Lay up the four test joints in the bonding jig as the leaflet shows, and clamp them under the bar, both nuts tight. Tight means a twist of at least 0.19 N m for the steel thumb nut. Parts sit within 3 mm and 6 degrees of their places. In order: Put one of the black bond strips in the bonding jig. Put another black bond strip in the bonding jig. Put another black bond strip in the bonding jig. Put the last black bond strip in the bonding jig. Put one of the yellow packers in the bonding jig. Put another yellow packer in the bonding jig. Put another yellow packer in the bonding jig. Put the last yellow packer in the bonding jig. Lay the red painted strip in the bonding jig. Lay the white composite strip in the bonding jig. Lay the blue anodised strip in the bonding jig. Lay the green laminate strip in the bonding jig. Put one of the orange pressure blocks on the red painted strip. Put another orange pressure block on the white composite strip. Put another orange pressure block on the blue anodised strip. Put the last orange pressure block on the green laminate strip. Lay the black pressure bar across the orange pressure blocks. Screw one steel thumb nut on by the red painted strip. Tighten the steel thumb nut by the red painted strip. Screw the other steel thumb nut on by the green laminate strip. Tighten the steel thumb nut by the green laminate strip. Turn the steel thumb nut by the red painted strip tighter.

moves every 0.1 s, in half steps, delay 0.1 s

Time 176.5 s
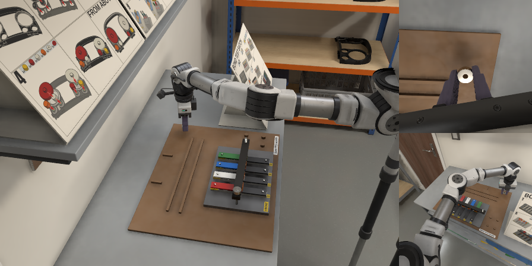C537 R483716551500600500492500600024e542646483

R557434465500454498500
R569452456500446498500
R576470452500442498500
R580484451500442498500
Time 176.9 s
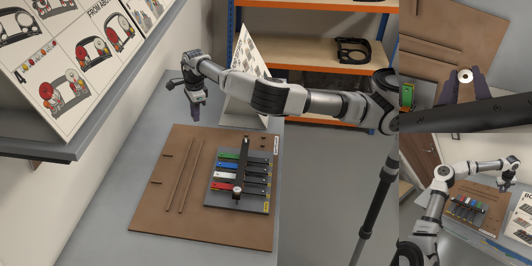C537 R494702544500600500464500593024e545633469

R582494451500444498500e526474426
R580498449500444498500e526492422
R580502447500442498500e526504422
R580504447500442498500e528508425
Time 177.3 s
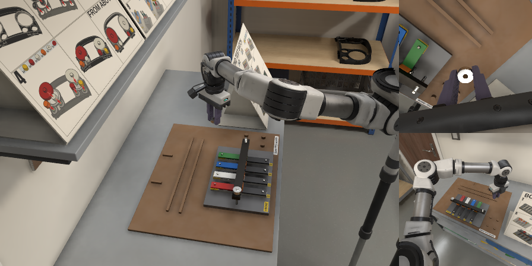C537 R511700533500600500429500570024e551627453

R580506449500444498500e533496433
R578506451500454498500e537484439
R571508456500466500500
R550514470500480500500
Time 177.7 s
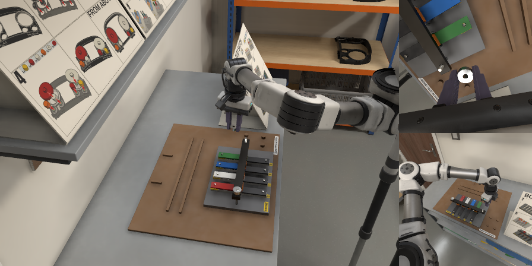C537 R528701522500600500407500538024e558626438

R529518484500492498500
R514514495
hold
R500500500
